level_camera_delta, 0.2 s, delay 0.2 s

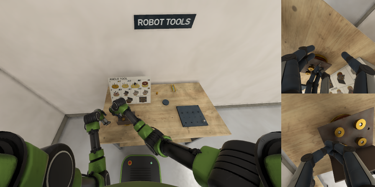R -199 804 370, 10 100 -1, 98 -10 -15, 0, tips 0 3 142, 12 0 144, -12 1 144. L -300 792 339, 22 97 13, -50 0 86, 69, tips 0 44 145, 12 -42 146, -12 -42 147. Base. Head 0 52. Camera 887, 0 79 62, 100 0 0

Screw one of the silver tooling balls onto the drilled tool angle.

R497490500t500500500i500498499m500498499 L500500500t500499500i500500500m500500500 B500500500 E500500
